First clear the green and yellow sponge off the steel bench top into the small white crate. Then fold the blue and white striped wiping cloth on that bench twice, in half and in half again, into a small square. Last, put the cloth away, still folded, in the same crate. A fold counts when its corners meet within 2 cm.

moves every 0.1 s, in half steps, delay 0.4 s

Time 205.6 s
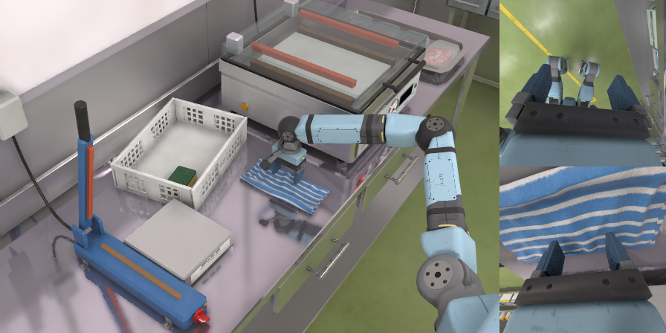C541 R530799580499600501419499559069e622731547 L491760359500600500485500599094e530757277

R500504500500500500497
hold
hold
hold
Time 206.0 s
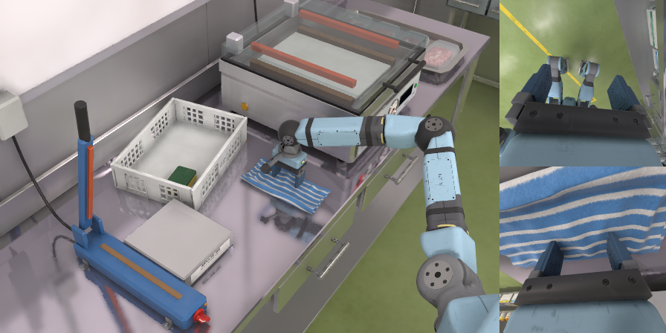C541 R530802580500600501419499559073e622732547 L491760359500600500485500599094e530757278

hold
hold
R500506500
hold
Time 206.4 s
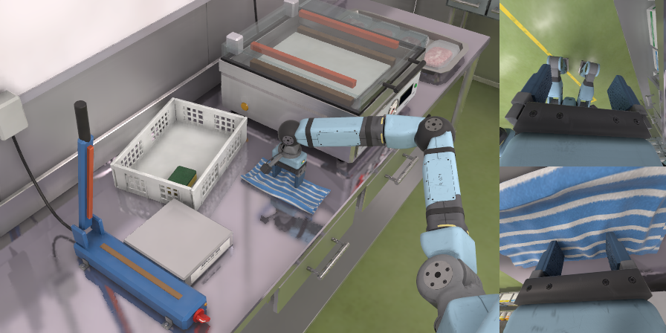C541 R530802580500600501419499559070e622732547 L491761359500600500485500599094e530757277

hold
hold
R499508502
hold
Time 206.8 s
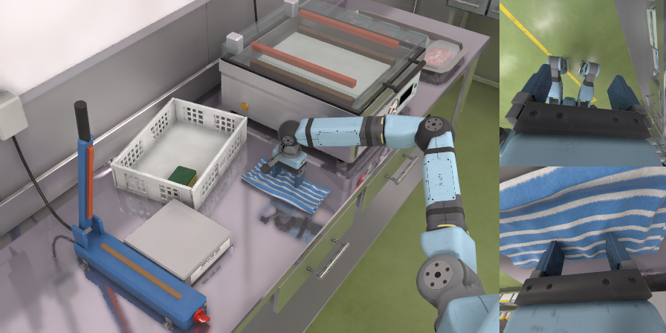C541 R530802580500600501419499559070e622732547 L491760359500600500485500599094e530757277

hold
R499508502501500503505
R496508502
R495508504500500500509
